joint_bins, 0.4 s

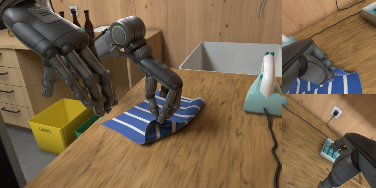R joints 42 8 113 5 -116 13, 679 -203 226, 0 0 -100, 100 0 0, 114, tips 18 -13 147, 25 124 148, 5 125 149, -15 125 145, -33 123 122. L joints 38 -10 83 -7 -83 20, 744 35 57, -4 -17 -98, -100 -5 5, 0, tips 18 -45 148, 29 -58 149, 7 -58 150, -12 -51 66, -26 -50 60. Torso joints 851. Camera 961 -512 410, -40 81 -43, 91 41 -7

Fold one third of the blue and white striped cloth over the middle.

128 128 128 128 128 128 255 128 128 128 128 128 128 128 128 128 128 128 128 128 128 128 122 128 133 133 126 138 0 128 128 128 128 128 128 128 128 128 128 128 128 128 128 128 128
